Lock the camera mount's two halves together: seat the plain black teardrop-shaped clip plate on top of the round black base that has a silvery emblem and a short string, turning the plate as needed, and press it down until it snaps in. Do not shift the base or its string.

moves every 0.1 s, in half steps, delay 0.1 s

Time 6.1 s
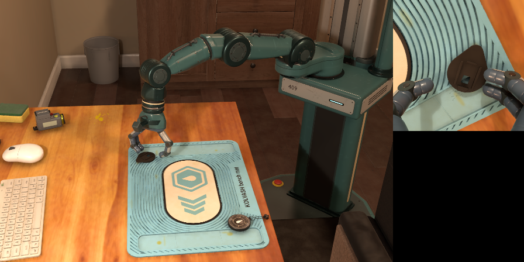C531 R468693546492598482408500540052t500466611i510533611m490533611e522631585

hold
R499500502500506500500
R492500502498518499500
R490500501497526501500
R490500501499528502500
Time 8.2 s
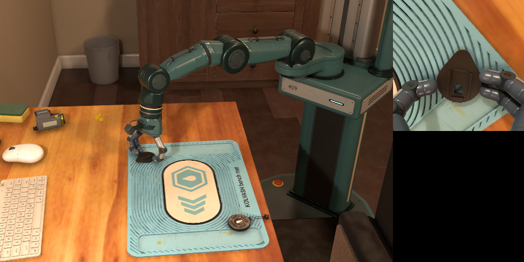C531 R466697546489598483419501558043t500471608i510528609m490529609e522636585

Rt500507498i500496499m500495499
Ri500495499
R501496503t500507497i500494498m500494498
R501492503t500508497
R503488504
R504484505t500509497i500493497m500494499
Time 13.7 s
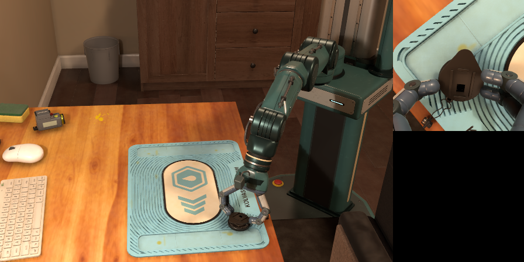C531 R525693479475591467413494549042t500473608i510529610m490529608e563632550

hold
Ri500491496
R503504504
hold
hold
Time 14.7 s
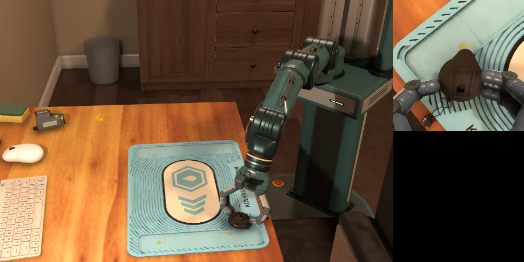C531 R525693479475591467413494549042t500473608i510529610m490529608e563631550

R501500503t500502500i500497499m500498501
R501500503t500499500i500501500m500501500
R501498503t500498500i500502500m500502501
R501496503t500496501i500504502m500504503
R499490502t500494504i500506505m500506506
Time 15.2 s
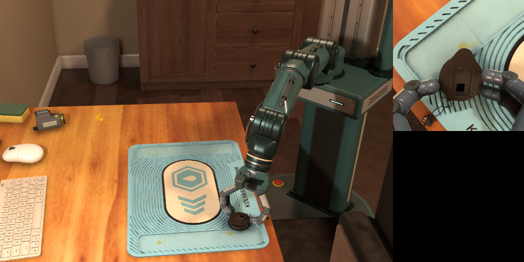C531 R525693479475591467413494549043t500473608i510530610m490530609e563631550

R493488496501500503500t500494505
R488490496503500504500t500495503
Re495554493
hold
Rt500499500
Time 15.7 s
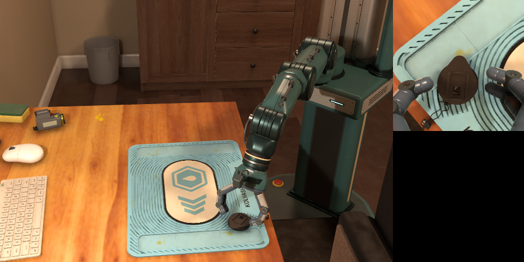C531 R523691478474591468413492549056t500465613i510536615m490536615e562640549

Rt500499501
Rt500499501
hold
Rt500509494i500491494m500491494
Rt500512494i500488494m500488494
Ri500489495m500488495e500490500
Ri500492498m500492498
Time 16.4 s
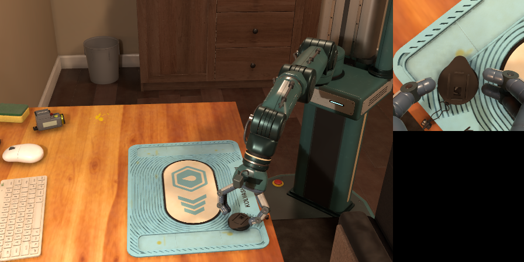C531 R523691478474591468413492549044t500471610i510529611m490529611e563640549

Rm500495500
Rt500503500
hold
R502500505i500499500
R502502505
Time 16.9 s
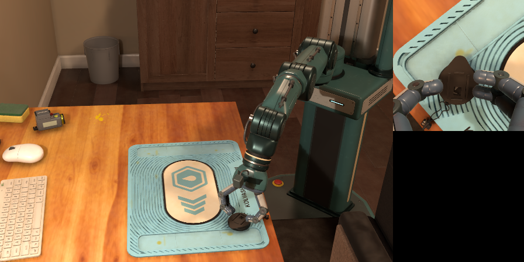C531 R524691478473591468413492549030t500477608i510522609m490521609e563639549

R502504505
R500506504
R500504504
R500504504
R502506505
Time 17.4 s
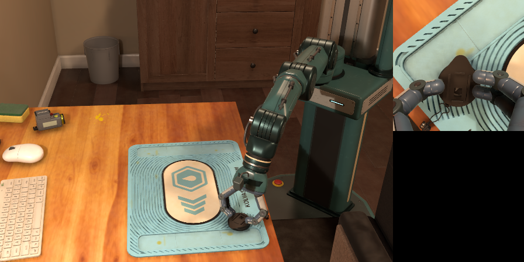C531 R524693478473591468413492549028t500478608i510521609m490521609e563638549

R502508505
R502508505
R500510504
Rm500501502
Rt500500501
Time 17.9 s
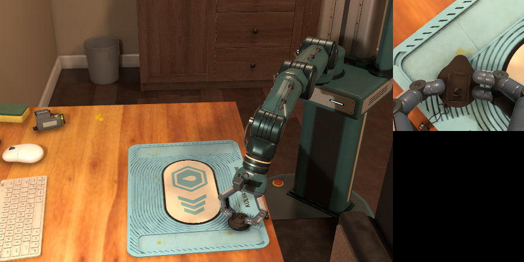C531 R523693478473591468413492549028t500479607i510521609m490521608e563638549

Ri500499499m500500501
Rt500502500i500497499m500498501
hold
R503504504
R503496504
R503484504i500501500
R502470505t500498501i500502501m500502501
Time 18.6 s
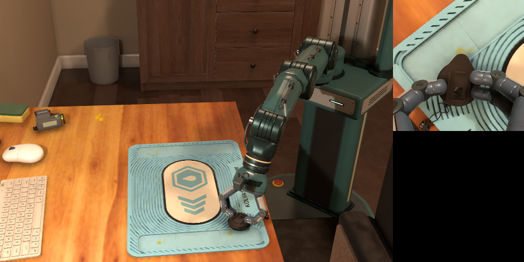C531 R524693478474591468413492549024t500481607i510518608m490519608e563638549

R501470507m500502501
R502506505i500502501
R501518503
hold
hold
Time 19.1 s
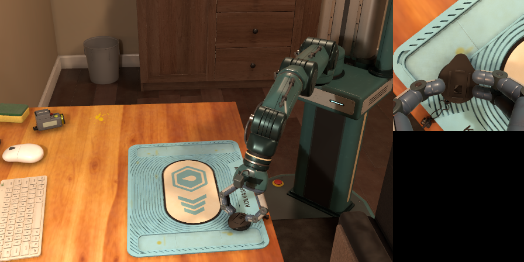C531 R524692478474591468413492549027t500479608i510521609m490521609e563636549

hold
R503486506t500494500i500505500m500505500
R506470510t500487503i500514504m500514504
R509448521t500485509i500521514m500521514
R513430530t500477513i500522513m500522513
R519422537t500481510i500515508m500515508
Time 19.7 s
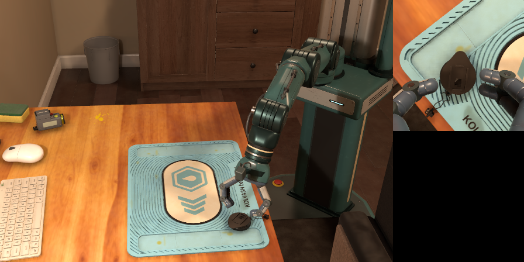C531 R525685480473591468413492549050t500468612i510532615m490532615e564627551

R520426538t500486505i500511502m500511502
R515446531
R509468521t500497500
R503486511
hold
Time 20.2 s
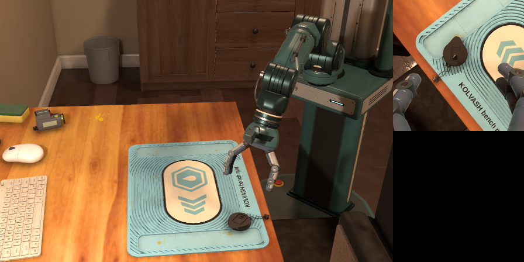C531 R529669487473591467413492549088t500448622i510551623m490551623e569610558

R500498504
hold
hold
hold
hold
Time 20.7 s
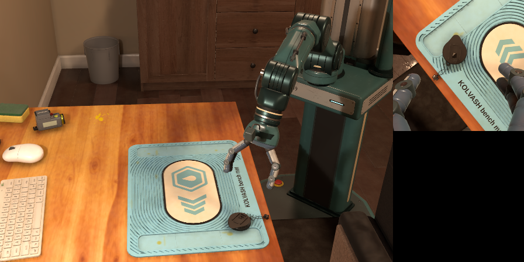C531 R529669488473591468413492549089t500448622i510551623m490551623e569610558

hold
hold
hold
hold
hold
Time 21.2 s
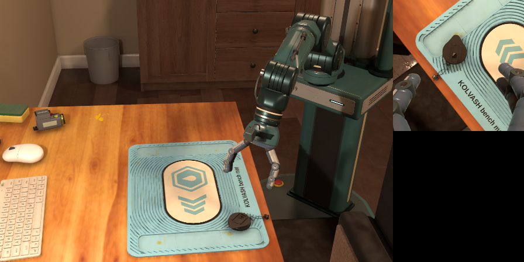C531 R529669488473591468413492549089t500448622i510551623m490551623e569610558

done
